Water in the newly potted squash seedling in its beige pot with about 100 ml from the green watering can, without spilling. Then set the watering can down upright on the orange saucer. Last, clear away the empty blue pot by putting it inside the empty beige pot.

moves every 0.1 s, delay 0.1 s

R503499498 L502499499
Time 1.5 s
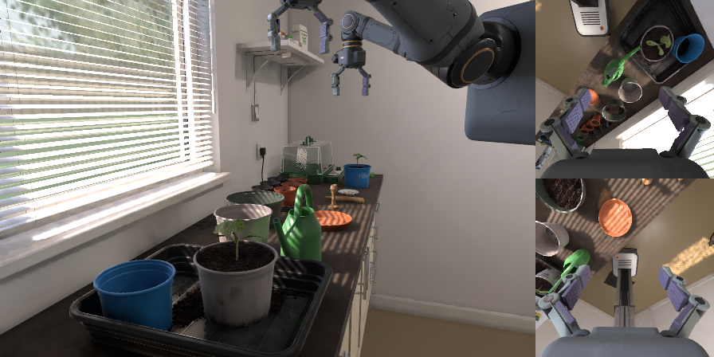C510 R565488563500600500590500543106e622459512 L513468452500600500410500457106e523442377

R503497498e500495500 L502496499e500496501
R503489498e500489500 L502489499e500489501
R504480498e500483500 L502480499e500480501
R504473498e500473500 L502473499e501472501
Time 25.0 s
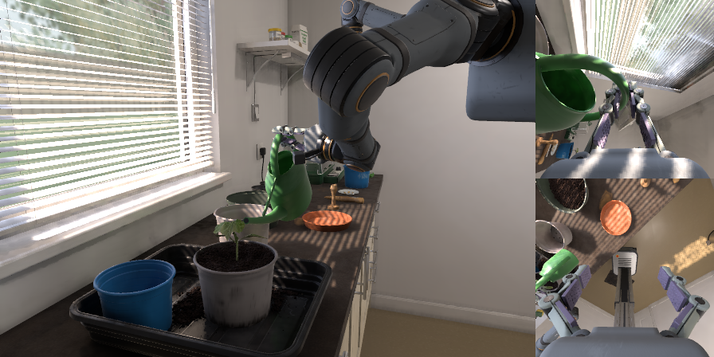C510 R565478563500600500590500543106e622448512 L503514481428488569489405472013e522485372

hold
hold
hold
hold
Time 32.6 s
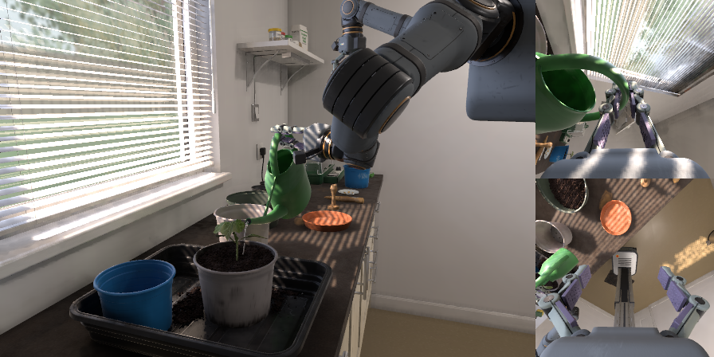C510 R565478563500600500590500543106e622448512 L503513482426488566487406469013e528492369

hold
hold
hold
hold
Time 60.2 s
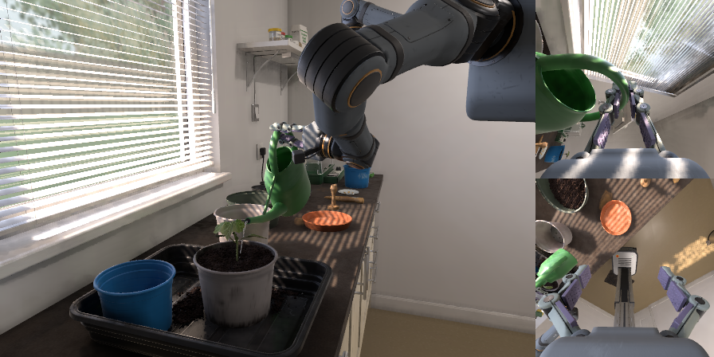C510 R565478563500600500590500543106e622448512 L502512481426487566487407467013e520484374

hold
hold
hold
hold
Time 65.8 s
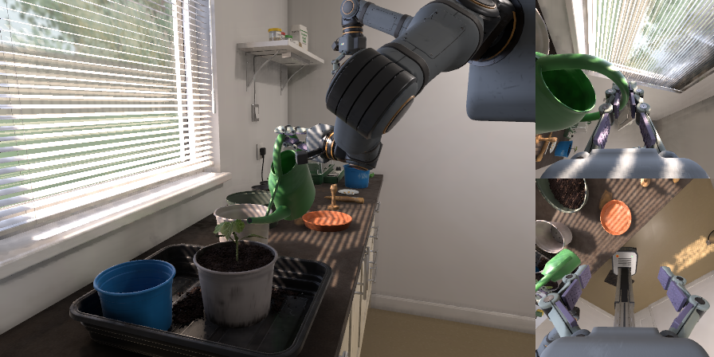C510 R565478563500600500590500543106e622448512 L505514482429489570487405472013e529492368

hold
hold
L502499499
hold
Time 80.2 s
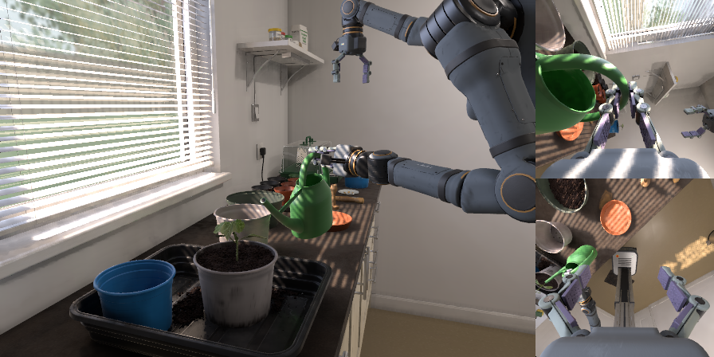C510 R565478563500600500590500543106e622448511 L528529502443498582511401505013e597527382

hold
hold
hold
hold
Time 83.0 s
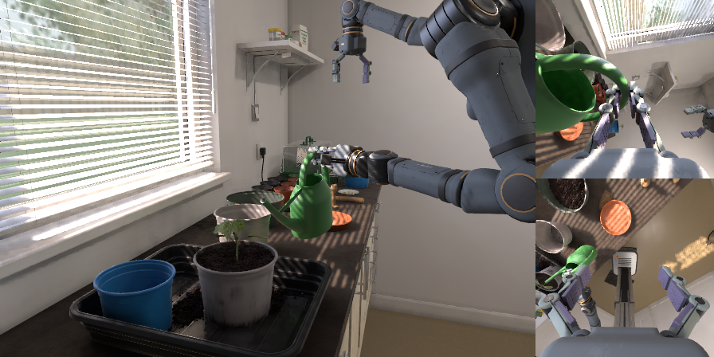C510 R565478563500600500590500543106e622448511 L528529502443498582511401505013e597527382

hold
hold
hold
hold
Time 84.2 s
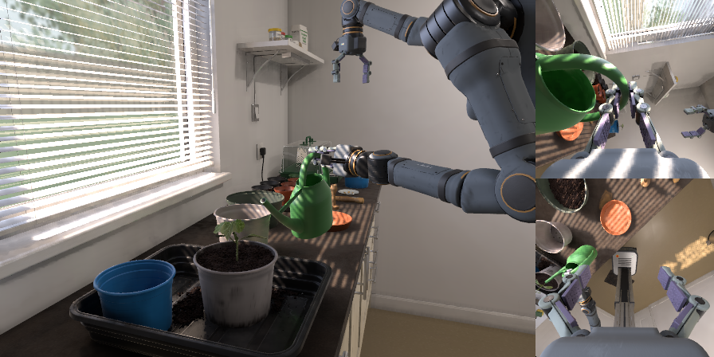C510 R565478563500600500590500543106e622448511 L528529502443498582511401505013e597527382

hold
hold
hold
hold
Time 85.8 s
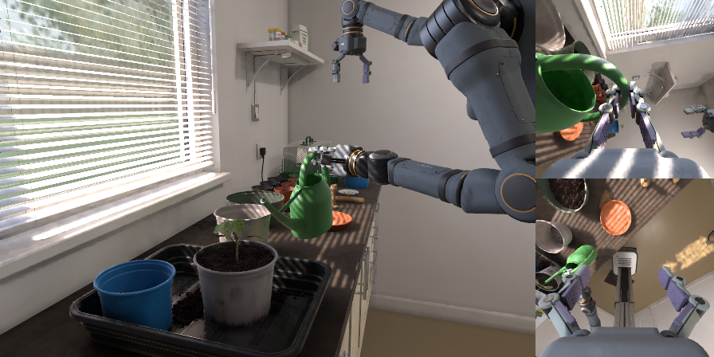C510 R565478563500600500590500543106e622448511 L528529502443498582511401505013e597527382

hold
hold
hold
hold
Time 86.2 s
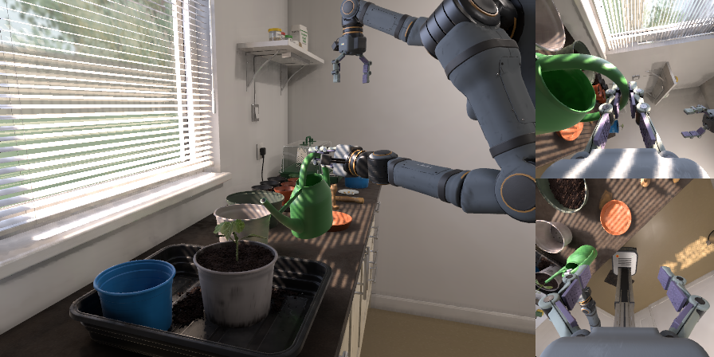C510 R565478563500600500590500543106e622448511 L528529502443498582511401505013e597527382

hold
hold
hold
hold
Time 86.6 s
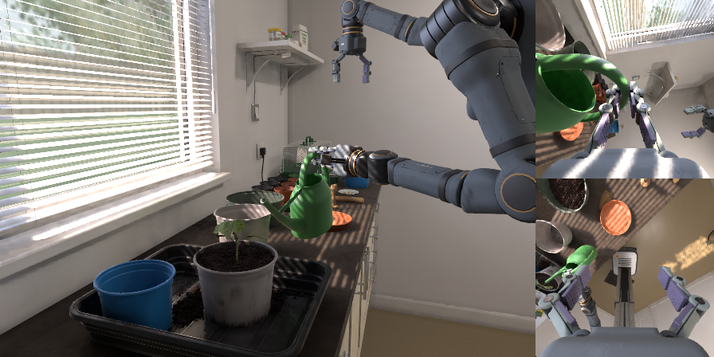C510 R565478563500600500590500543106e622448511 L528529502443498582511401505013e597527382

hold
hold
hold
hold
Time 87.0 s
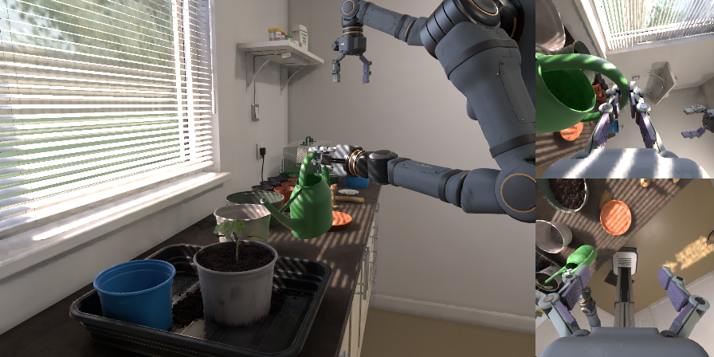C510 R565478563500600500590500543106e622448511 L528529502443498582511401505013e597527382

hold
hold
hold
hold
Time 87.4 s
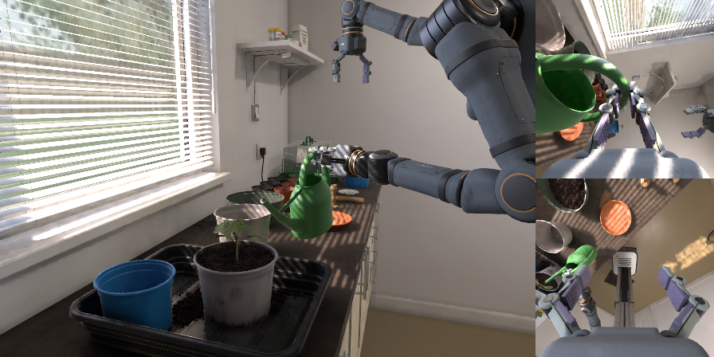C510 R565478563500600500590500543106e622448511 L528529502443498582511401505013e597527382

hold
hold
hold
hold
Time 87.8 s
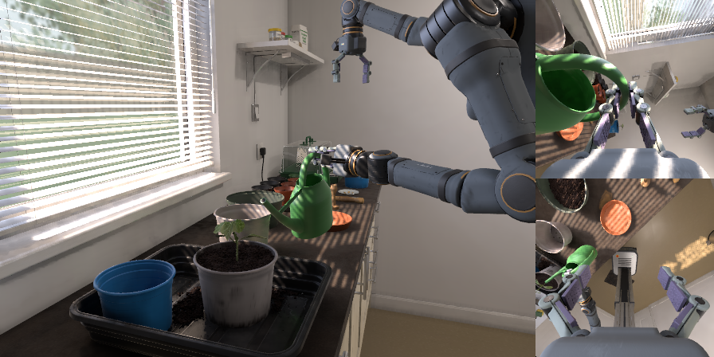C510 R565478563500600500590500543106e622448511 L528529502443498582511401505013e597527382

hold
hold
hold
hold
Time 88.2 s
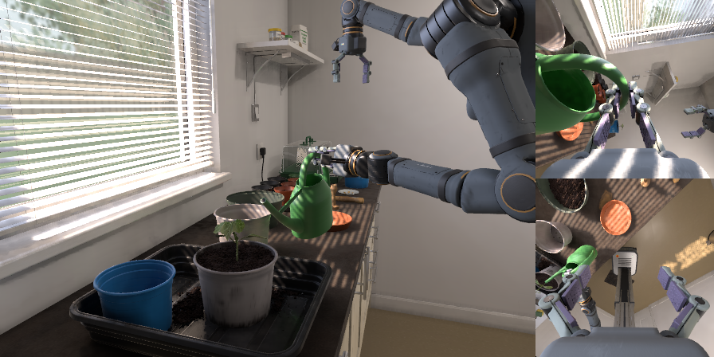C510 R565478563500600500590500543106e622448511 L528529502443498582511401505013e597527382

hold
hold
hold
hold
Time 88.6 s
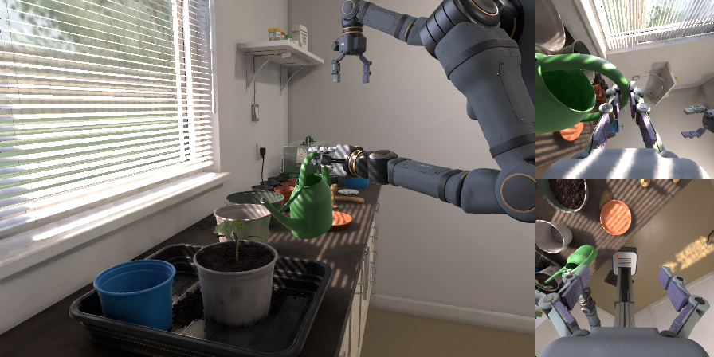C510 R565478563500600500590500543106e622448511 L528529502443498582511401505013e597527382

hold
hold
hold
hold
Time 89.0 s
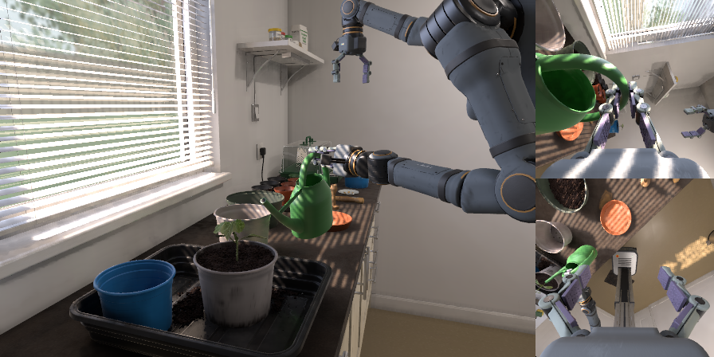C510 R565478563500600500590500543106e622448511 L528529502443498582511401505013e597527382

hold
hold
hold
hold
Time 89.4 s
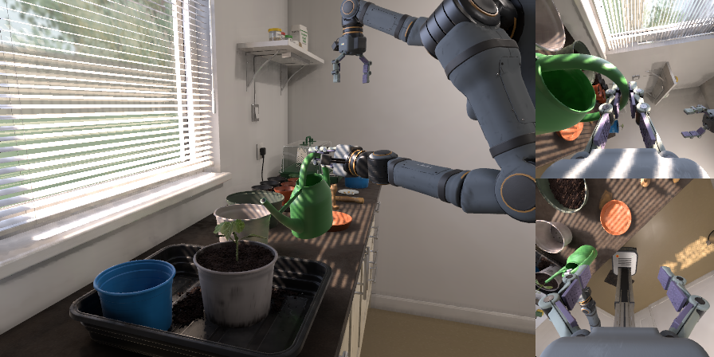C510 R565478563500600500590500543106e622448511 L528529502443498582511401505013e597527382

hold
hold
hold
hold
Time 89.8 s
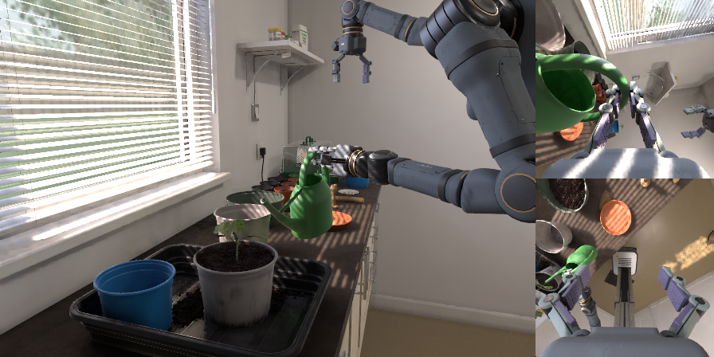C510 R565478563500600500590500543106e622448511 L528529502443498582511401505013e597527382

hold
hold
hold
hold
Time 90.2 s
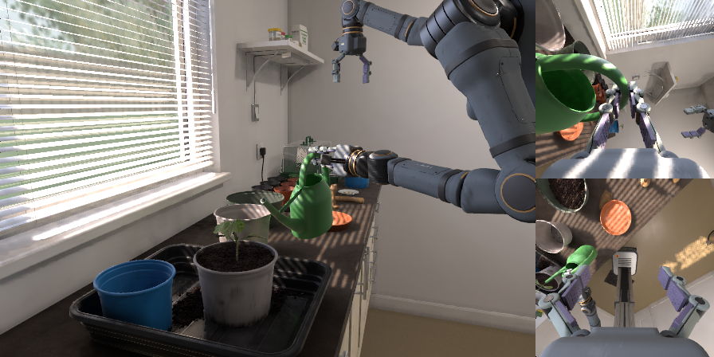C510 R565478563500600500590500543106e622448511 L528529502443498582511401505013e597527382

hold
hold
hold
hold
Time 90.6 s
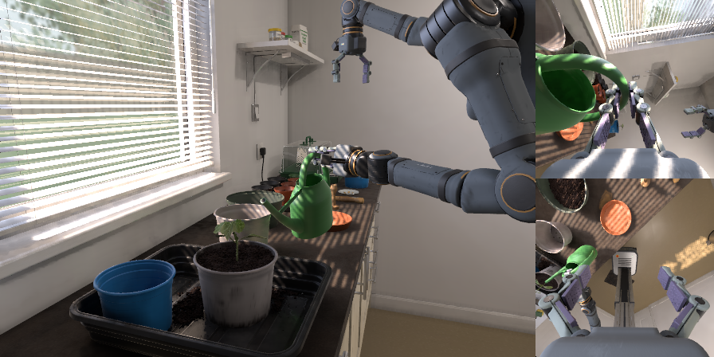C510 R565478563500600500590500543106e622448511 L528529502443498582511401505013e597527382

hold
hold
hold
hold
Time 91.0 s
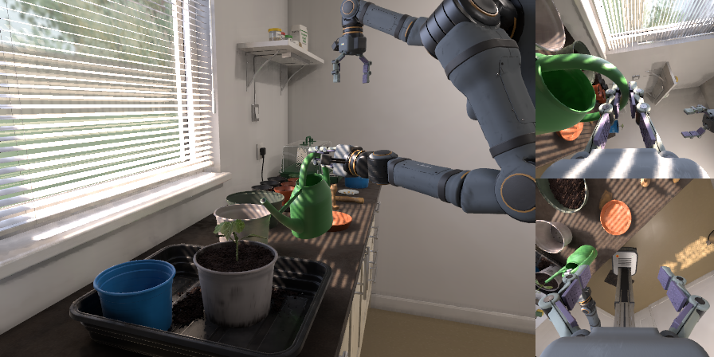C510 R565478563500600500590500543106e622448511 L528529502443498582511401505013e597527382

hold
hold
hold
hold
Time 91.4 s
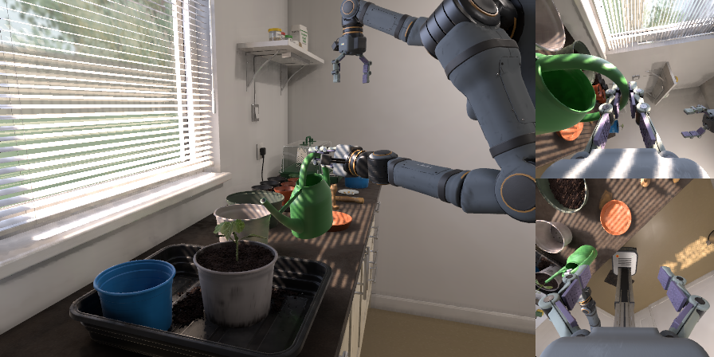C510 R565478563500600500590500543106e622448511 L528529502443498582511401505013e597527382

hold
hold
hold
hold
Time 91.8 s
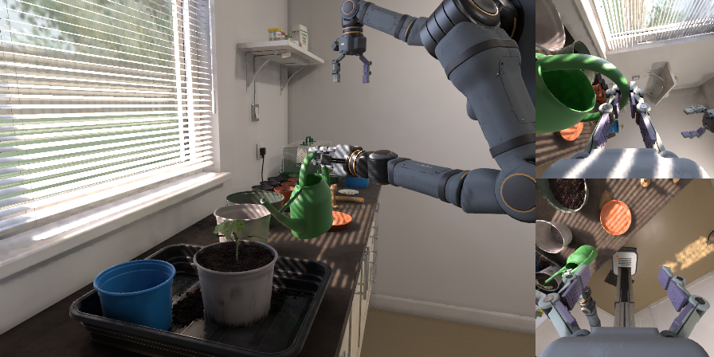C510 R565478563500600500590500543106e622448511 L528529502443498582511401505013e597527382

hold
hold
hold
hold
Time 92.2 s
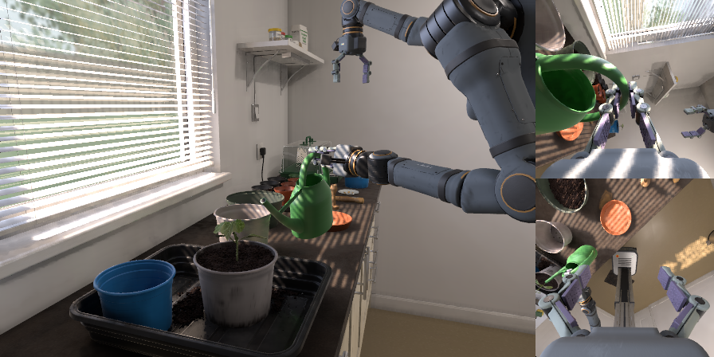C510 R565478563500600500590500543106e622448511 L528529502443498582511401505013e597527382

hold
hold
hold
hold
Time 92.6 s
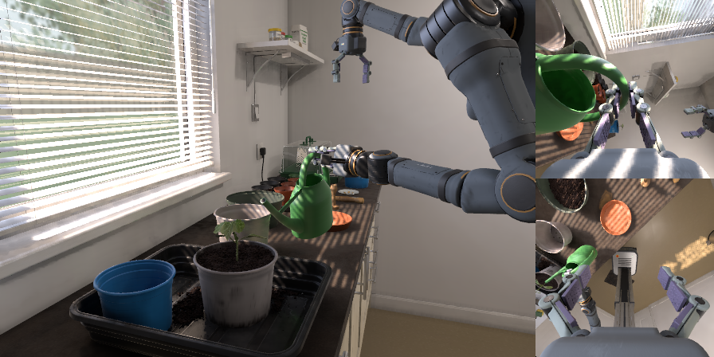C510 R565478563500600500590500543106e622448511 L528529502443498582511401505013e597527382

hold
hold
hold
hold
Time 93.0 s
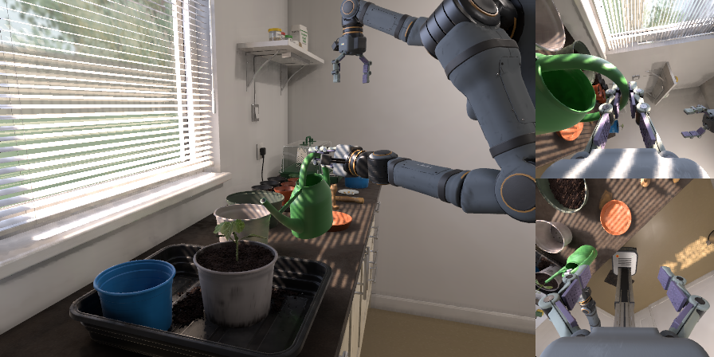C510 R565478563500600500590500543106e622448511 L528529502443498582511401505013e597527382

hold
hold
L503498501500501501500
L505497503500502502500
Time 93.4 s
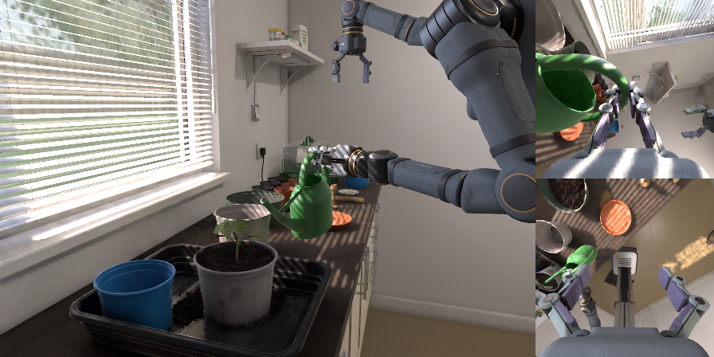C510 R565478563500600500590500543106e622448511 L528529502443498582511401505013e597527382

L508495506501504503500
L511494509501506503500
L515492512501509504500
L518492515501510505500
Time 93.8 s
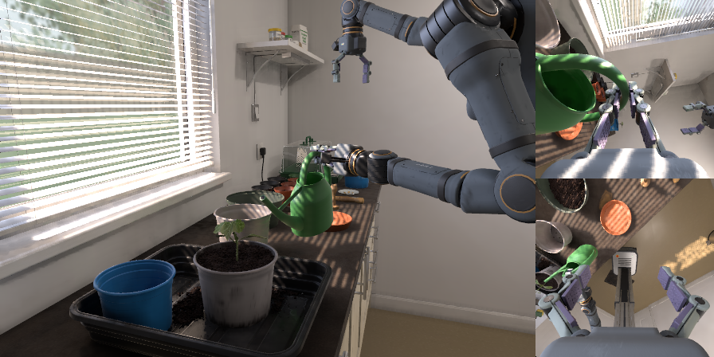C510 R565478563500600500590500543106e622448511 L529528504446496584513401504013e597528384

L520492518501511507500
L521492519500512507500
L521494520500513507500
L521497520499513506500
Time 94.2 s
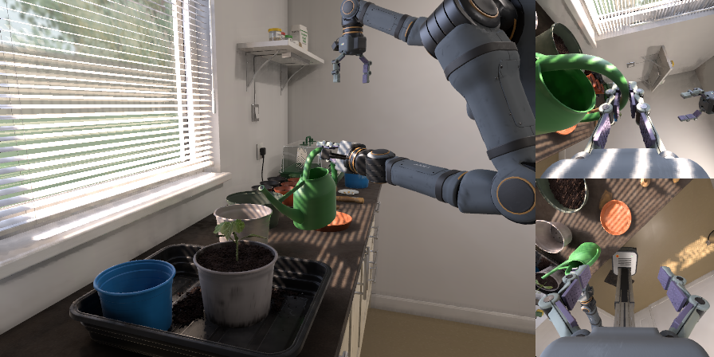C510 R565478563500600500590500543106e622448511 L535526510456492589519402501013e598529387

L521499522498513506500
L520502523498513505500
L520503524498513505500
L519506524497512505500
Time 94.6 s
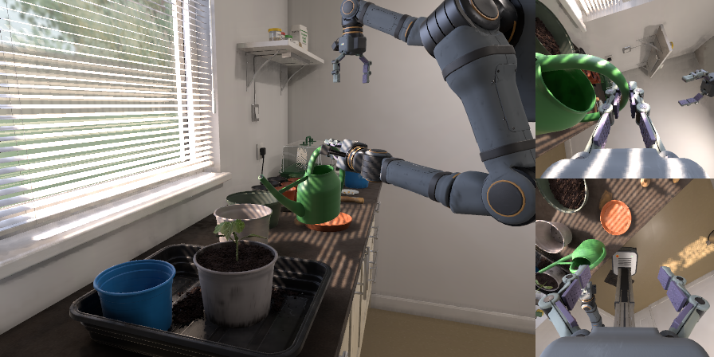C510 R565478563500600500590500543106e622448511 L541525517469491595525403499013e596531391

L518507525497512505500
L517509526496511504500
L515510528496511504500
L514511530496511504500
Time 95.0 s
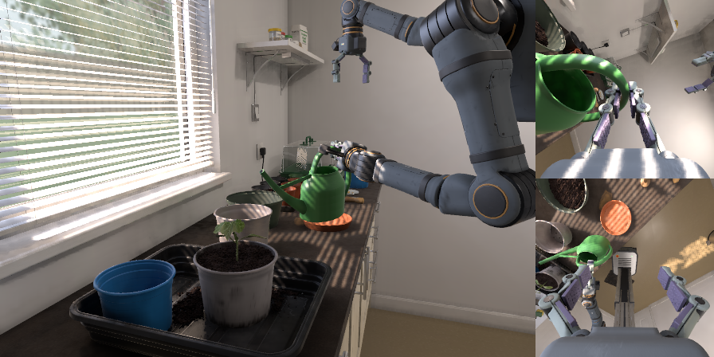C510 R565478563500600500590500543106e622448511 L546528526482493598529404498013e594534397

L512512531496511503500
L511512532496510502500
L510512534495509502500
L510512535495509502500
